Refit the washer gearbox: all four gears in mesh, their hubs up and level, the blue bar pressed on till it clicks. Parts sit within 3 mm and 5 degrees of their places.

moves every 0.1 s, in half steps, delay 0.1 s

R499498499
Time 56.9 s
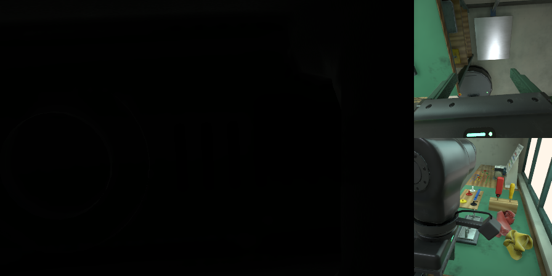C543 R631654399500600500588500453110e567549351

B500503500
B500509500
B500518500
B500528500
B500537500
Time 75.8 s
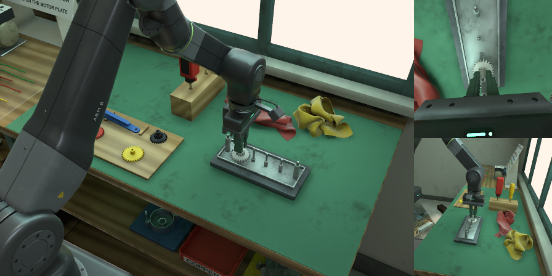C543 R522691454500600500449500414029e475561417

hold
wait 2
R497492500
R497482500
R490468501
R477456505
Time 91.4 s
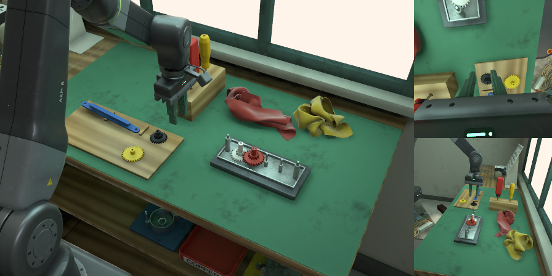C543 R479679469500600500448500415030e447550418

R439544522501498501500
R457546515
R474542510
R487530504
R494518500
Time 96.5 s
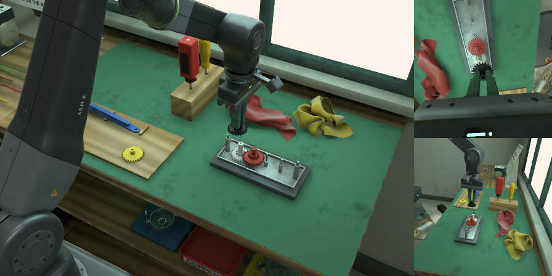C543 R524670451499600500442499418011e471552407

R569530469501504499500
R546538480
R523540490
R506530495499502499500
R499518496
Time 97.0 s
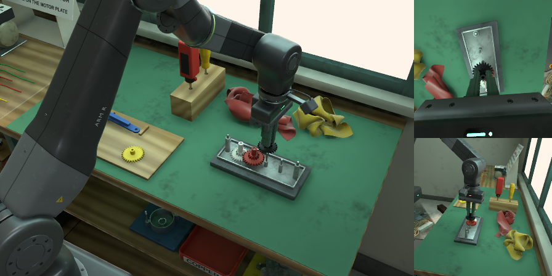C543 R538679445500600500440500420011e480558408

R497508497
hold
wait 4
R497498500
R496498501
hold
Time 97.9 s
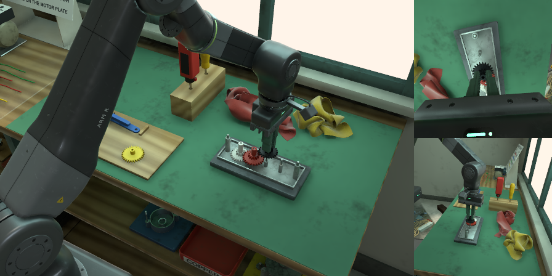C543 R538681445500600500440500420011e481559409

hold
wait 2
R497500497500498500500
R497502497500496500500
R499506499
R499508499
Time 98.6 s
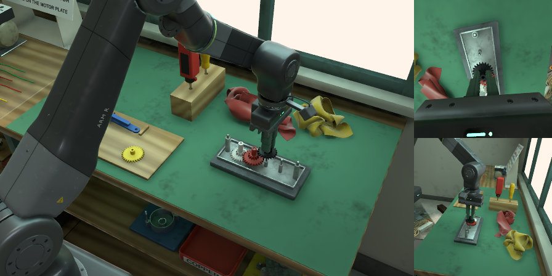C543 R537682445500600500441499419011e481559409

R499508499
R497508497
R496508498
R497510500
R497510500500500500500
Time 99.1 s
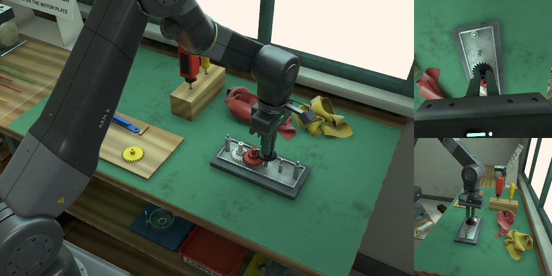C543 R537684445500600500441500419011e481560410

R497510500
R499508499
R499508499
R499508499
R499508499
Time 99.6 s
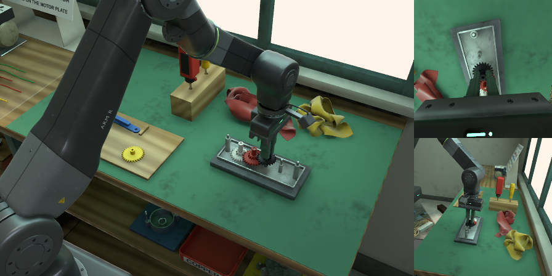C543 R537688445500600500441500419011e483562411

R497508497
R496506498
hold
hold
R499498499500500500500
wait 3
R497498500500500500519
hold
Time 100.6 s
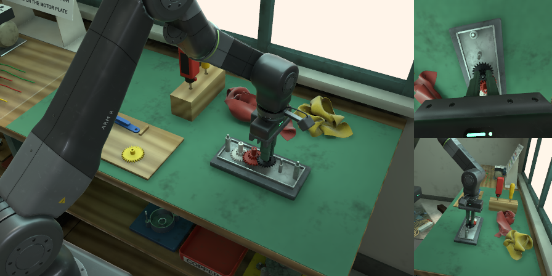C543 R537689445500600500441500419011e483563411

hold
R499498499
hold
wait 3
R496494498
R493488498
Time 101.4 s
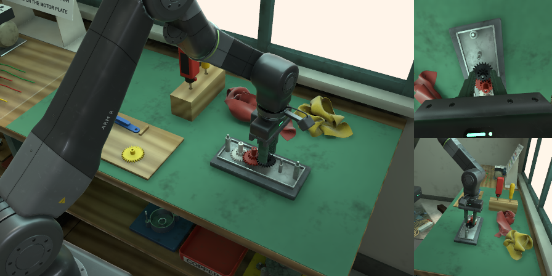C543 R537689445500600500441500419030e483562411

R487472498
R477458502500498500500
R457452506
R439454510500498500500
R427462515500498500500
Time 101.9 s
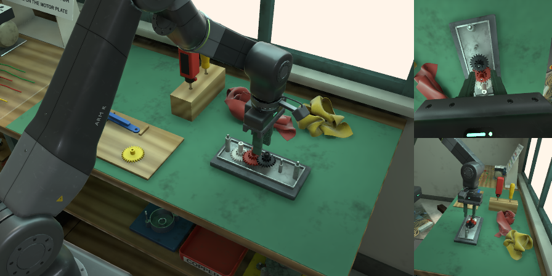C543 R532681446500600500442500419030e477557409

R421472515500498500500
R419482514500498500500
R416486511
R413492511501498501500
R412496513501496501500
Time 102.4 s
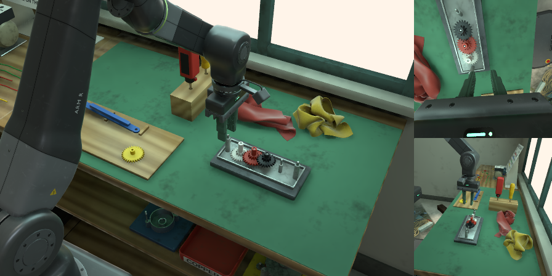C543 R508674450500600500443500417030e460547406

R413500514
R413504514500498500500
R416508511499498501500
R417512510499498501500
R417516510501498501500
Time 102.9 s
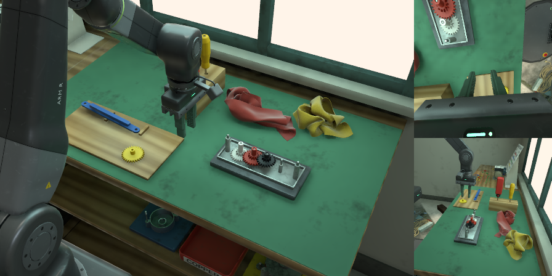C543 R485675454500600500446500416030e448544408

R416518511501496501500
R419524512
R423530513500498500500
R426536510
R432540505501498501500
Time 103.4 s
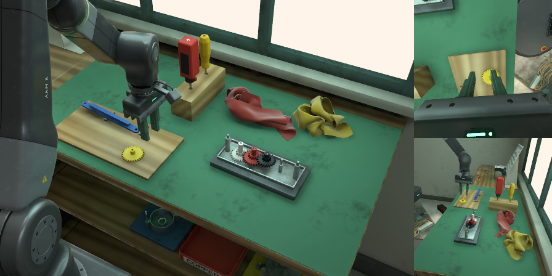C543 R462682457500600500448500415030e437546414

R450542502501498501500
R472542501
R486532499
R496520498500498500500
hold
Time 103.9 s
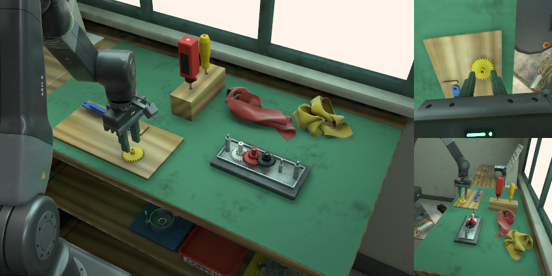C543 R453693458500600500449500414030e433552421

hold
hold
hold
hold
R503500497
hold
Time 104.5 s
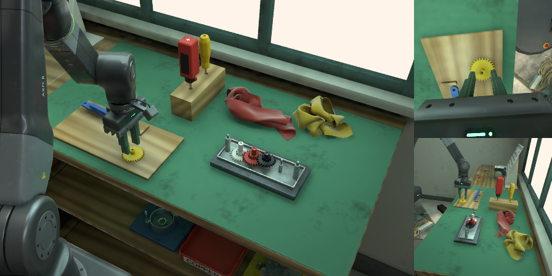C543 R453694458500600500449500414030e434552422

hold
hold
R499502499
R499508499500500500495
R500516497
R500520497500500500493
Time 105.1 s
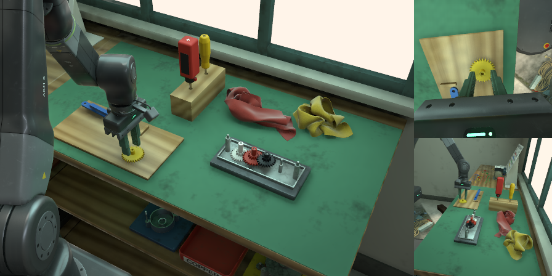C543 R453695458500600500449500414030e434552423

R501516499
R500508500
R500502500
hold
R500500497501500501476
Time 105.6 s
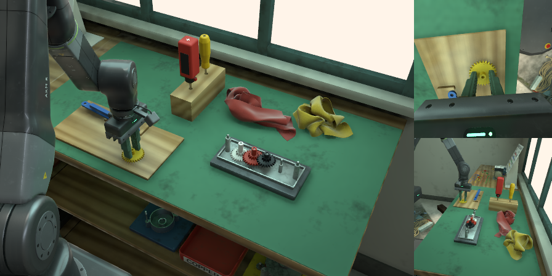C543 R453698459500600500449500414023e434555425

hold
hold
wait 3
R501492499
R503484500
R509470498
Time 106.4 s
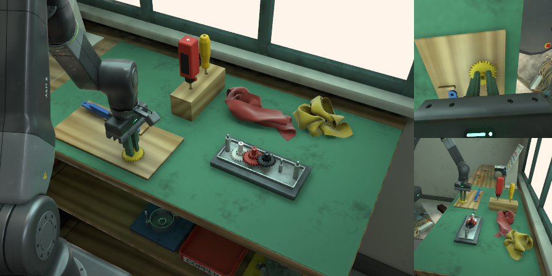C543 R453697459499600500449500414011e434555425

R516456494
R532444490
R549440488
R566446486
R574454484499502499500
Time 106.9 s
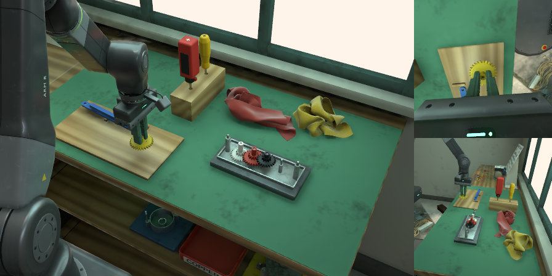C543 R464683456499600500449500414011e440546413

R576464483
R577470481
R582474480
R583476479
R582480480
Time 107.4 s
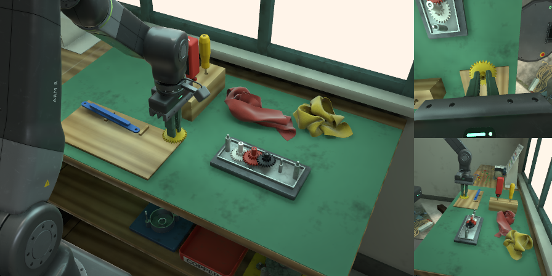C543 R484675452499600500448499414011e448544407

R583484481
R583486481
R586488482
R586492482
R586496482
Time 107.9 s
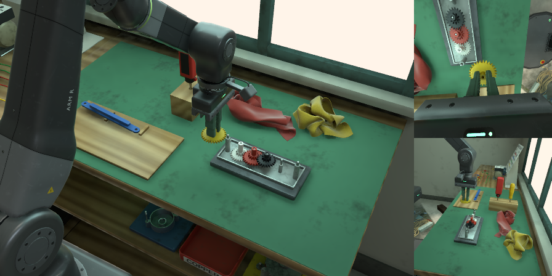C543 R510672447499600500449499414011e462546404

R586498482
R587502480
R586506482
R582510483
R577520484501502499500
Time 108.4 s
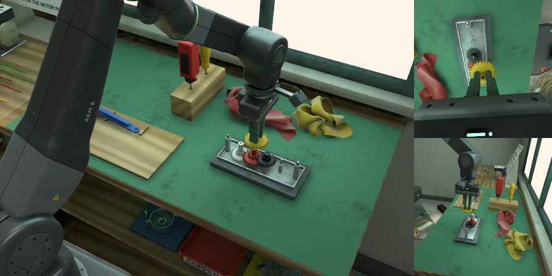C543 R534673442499600500448499414011e476553404

R570528485
R547536490
R524538494
R510530496
R503518497
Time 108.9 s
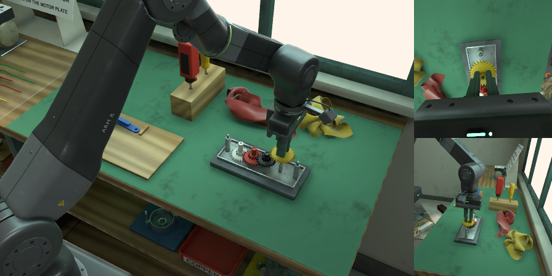C543 R546682440500600500448500415011e486561406

hold
R496500498
hold
R497498500
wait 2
R497498500
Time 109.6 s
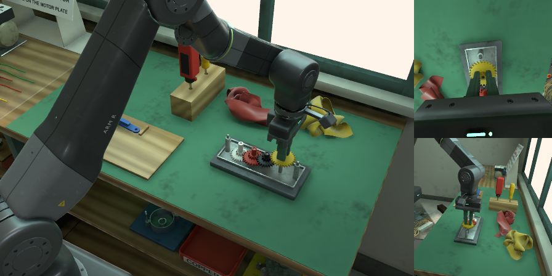C543 R546683440500600500448500415011e486562407

R496498501
hold
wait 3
R499498501
R497500503
R496506501
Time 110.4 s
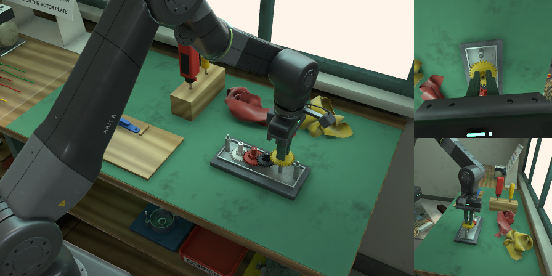C543 R546684440500600500448500415011e486562407

R497508500
R499508499
R499508499
R496508498
R496510498
